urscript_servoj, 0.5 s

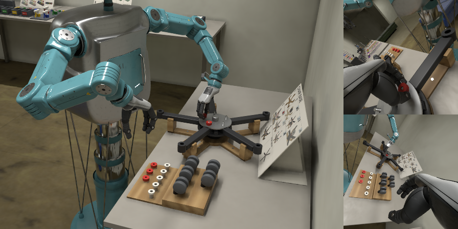R joints 61 57 -31 85 99 -96 -51, 472 -344 370, 0 0 -100, 26 97 0, 46, tips 15 16 125, 23 77 125, 6 77 126. L joints 39 74 -69 105 109 -47 -78, 321 305 112, 0 -1 -100, -5 100 -1, 19, tips 15 -27 124, 23 -61 125, 6 -62 125. Torso joints 388. Base. Camera 1126 -1109 941, -51 73 -46, 81 58 2
servoj([1.0665, 0.9867, -0.5438, 1.4861, 1.7357, -1.6779, -0.8974]) # right
rq_move(133) # right
set_thumb([0.015, 0.016, 0.125]) # right
set_index([0.023, 0.077, 0.125]) # right
set_middle([0.006, 0.077, 0.126]) # right
servoj([0.6785, 1.2996, -1.2017, 1.8367, 1.8982, -0.8180, -1.3659]) # left
rq_move(204) # left
set_thumb([0.015, -0.027, 0.124]) # left
set_index([0.023, -0.061, 0.125]) # left
set_middle([0.006, -0.062, 0.125]) # left
set_torso([0.388])
set_base([0.000, 0.000, 0.0000])

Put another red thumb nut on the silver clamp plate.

servoj([0.9263, 0.9627, -1.2970, 1.5803, 1.7395, -1.5965, -2.1318]) # left
rq_move(244) # left
set_thumb([0.015, -0.041, 0.120]) # left
set_index([0.022, -0.056, 0.123]) # left
set_middle([0.006, -0.057, 0.123]) # left
